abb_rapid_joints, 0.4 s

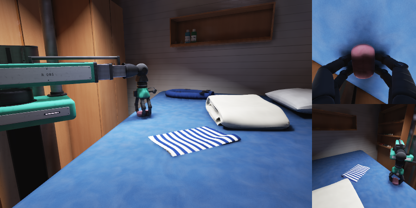R joints -87 55 55 0 -90 91, 78 589 19, 0 0 -100, 100 -6 0, 49, tips 18 -34 146, 18 31 146, -18 31 146, -18 -33 146. Torso joints 635. Camera 1011 84 298, -82 53 -21, 54 84 -2
MoveAbsJ [-87.4,54.8,54.8,-0.2,-90.0,91.1], vmax, fine, tool0;
g_MoveTo 48.8;
Set_thumb [18.5,-33.9,146.3];
Set_index [18.4,30.9,146.2];
Set_middle [-18.4,30.7,146.0];
Set_ring [-18.4,-32.7,146.0];
Set_torso [634.8];

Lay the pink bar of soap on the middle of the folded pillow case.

g_MoveTo 34.1;
Set_thumb [18.5,-22.4,143.9];
Set_index [18.4,15.1,142.1];
Set_middle [-18.4,13.8,141.9];
Set_ring [-18.4,-15.5,141.9];
Set_torso [664.0];
